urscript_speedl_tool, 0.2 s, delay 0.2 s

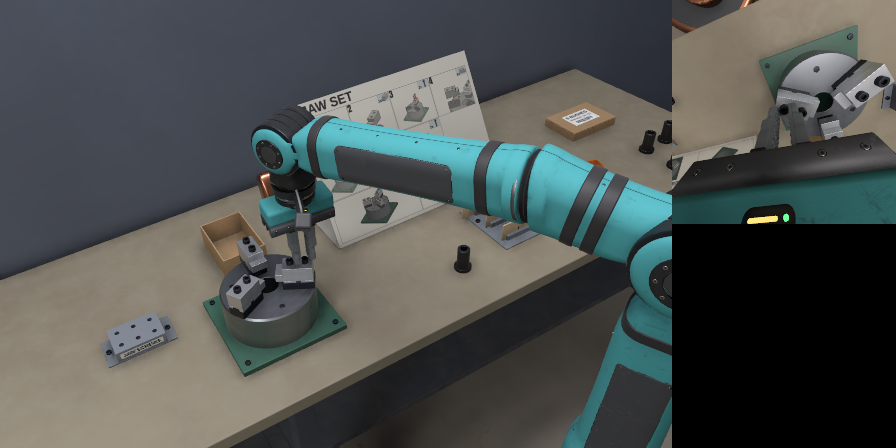R -107 708 821, 0 100 1, -91 1 -42, 15. Camera 858, -5 62 78, 100 7 0

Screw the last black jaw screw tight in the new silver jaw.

speedl(in_tool([-0.001, 0.002, 0.000, -0.04, -0.01, -2.06]), a=5)
rq_move(218)
